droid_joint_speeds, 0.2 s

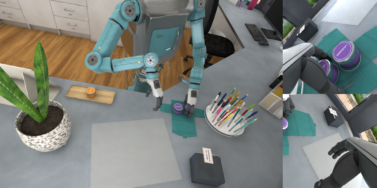R joints 34 46 -39 129 25 -96 48, 444 -246 125, -6 -14 -99, 100 -1 -6, 76, tips 15 1 124, 21 92 126, 4 92 125. L joints 39 9 -51 88 16 -66 21, 506 -13 15, 1 0 -100, -85 52 -1, 82, tips 12 1 125, 21 -93 126, 4 -99 125. Torso joints 285. Base. Camera 851 -627 773, -54 40 -74, 48 87 12

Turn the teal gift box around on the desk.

[0.00, 0.00, 0.00, 0.01, 0.00, 0.00, 0.00, 0.21, 0.000, 0.000, 0.000, 0.000, 0.000, 0.000, 0.000, 0.000, 0.000, -0.03, -0.02, 0.01, 0.04, -0.05, -0.05, 0.08, 0.18, 0.002, 0.024, 0.000, -0.002, -0.017, -0.002, 0.000, 0.000, 0.000, 0.000, 0.000, 0.000, 0.00]
